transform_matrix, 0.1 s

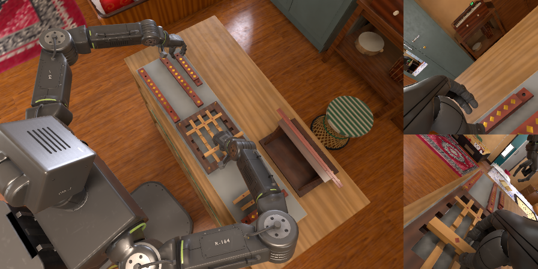R 479 -61 83, 0 -1 -100, 16 99 -1, 10, tips 12 29 105, 18 52 105, 3 51 103, -8 34 56, -18 33 50. L 614 340 156, 0 0 -100, -99 14 0, 22, tips 12 -22 105, 19 -57 105, 5 -56 105, -8 -34 55, -17 -33 50. Base. Camera 215 -252 1041, 24 27 -93, 74 -68 -1
right matrix: -0.987 0.163 0.004 0.479 0.163 0.987 -0.009 -0.061 -0.005 -0.008 -1.000 0.083; gripper: 0.010; thumb: 0.012 0.029 0.105; index: 0.018 0.052 0.105; middle: 0.003 0.051 0.103; ring: -0.008 0.034 0.056; little: -0.018 0.033 0.050
left matrix: -0.138 -0.990 0.001 0.614 -0.990 0.138 0.002 0.340 -0.002 0.000 -1.000 0.156; gripper: 0.022; thumb: 0.012 -0.022 0.105; index: 0.019 -0.057 0.105; middle: 0.005 -0.056 0.105; ring: -0.008 -0.034 0.055; little: -0.017 -0.033 0.050
base: 0.000 0.000 0.000

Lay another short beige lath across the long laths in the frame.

right matrix: -0.987 0.162 0.016 0.479 0.162 0.987 -0.003 -0.053 -0.017 0.000 -1.000 0.068; gripper: 0.000; thumb: 0.012 0.037 0.103; index: 0.018 0.049 0.104; middle: 0.003 0.048 0.101; little: -0.018 0.033 0.051
left matrix: -0.138 -0.990 0.001 0.614 -0.990 0.138 0.003 0.340 -0.003 -0.001 -1.000 0.156; thumb: 0.012 -0.021 0.104; ring: -0.009 -0.034 0.055; little: -0.018 -0.033 0.049
